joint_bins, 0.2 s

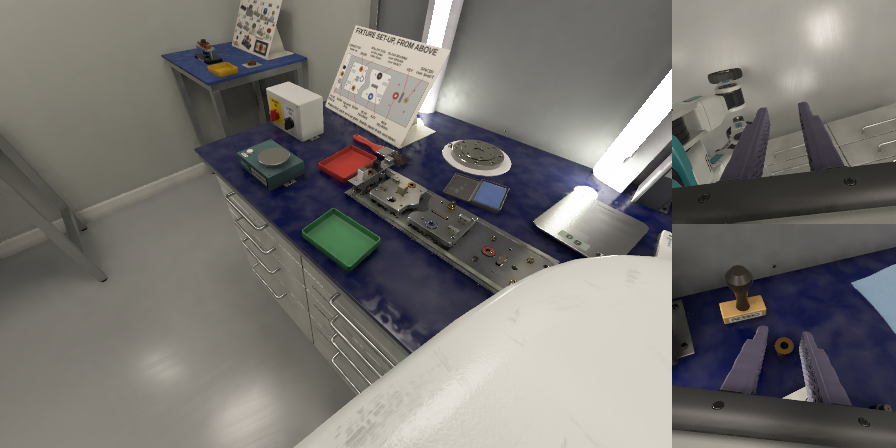R joints 117 105 -148 32 -118 37 73, -19 -1004 26, -29 -72 -63, -93 38 0, 38. L joints 111 61 -93 125 107 -96 154, 351 238 179, 0 0 -100, 100 -3 0, 35. Torso joints 376. Base. Head -34 46. Camera 137 -46 486, 57 -39 -72, -57 -82 0

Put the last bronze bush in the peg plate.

134 129 128 127 123 129 127 77 128 128 128 128 128 128 128 70 128 128 128 128 128 128
